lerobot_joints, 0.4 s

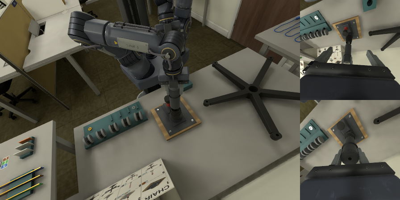R joints 24 25 50 95 -38 81 76, 445 -186 951, 0 0 -100, 66 75 0, 45. L joints -69 7 -3 116 -31 50 46, 282 -69 1014, 43 -29 -85, 55 83 0, 110. Torso joints 406. Base. Camera 737 -421 1426, -56 22 -80, 57 80 -18
{"right_j1.pos": 24.4, "right_j2.pos": 25.0, "right_j3.pos": 50.2, "right_j4.pos": 94.6, "right_j5.pos": -37.6, "right_j6.pos": 80.8, "right_j7.pos": 76.3, "right_grip.pos": 41, "left_j1.pos": -69.0, "left_j2.pos": 7.4, "left_j3.pos": -3.2, "left_j4.pos": 116.3, "left_j5.pos": -31.0, "left_j6.pos": 50.4, "left_j7.pos": 46.4, "left_grip.pos": 100, "t1.pos": 405.6, "forward.pos": 0.0, "left.pos": 0.0, "turn_left.pos": 0.0}

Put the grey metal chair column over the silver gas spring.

{"right_j1.pos": 24.4, "right_j2.pos": 25.2, "right_j3.pos": 50.0, "right_j4.pos": 94.9, "right_j5.pos": -37.8, "right_j6.pos": 80.2, "right_j7.pos": 76.5, "right_grip.pos": 36, "left_j1.pos": -69.0, "left_j2.pos": 7.4, "left_j3.pos": -3.2, "left_j4.pos": 116.3, "left_j5.pos": -31.1, "left_j6.pos": 50.3, "left_j7.pos": 46.5, "left_grip.pos": 100, "t1.pos": 405.8, "forward.pos": 0.1, "left.pos": 0.0, "turn_left.pos": 0.0}
